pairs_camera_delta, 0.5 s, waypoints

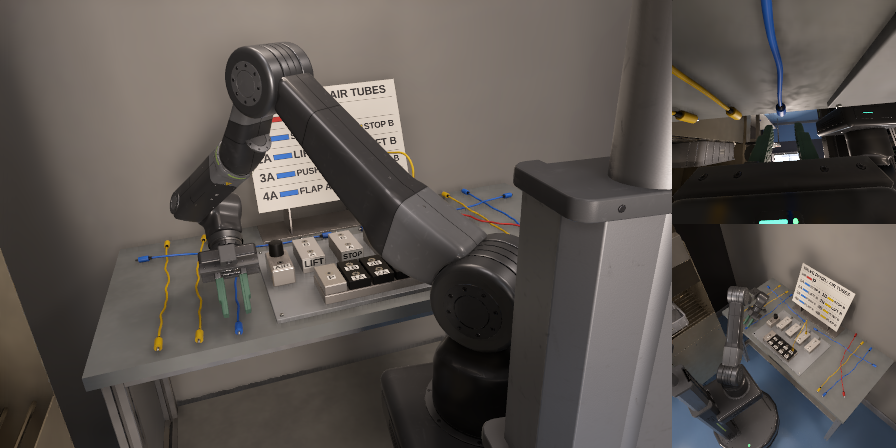R -185 156 909, 25 84 -49, 96 -17 21, 29. Base. Camera 523, -7 -92 -38

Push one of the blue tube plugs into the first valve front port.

position x=+2 y=+28 z=+10 rotation rx=+0.1 ry=+2.0 rz=+0.7 | base forward=+0 left=+0 turn_left=+0.0
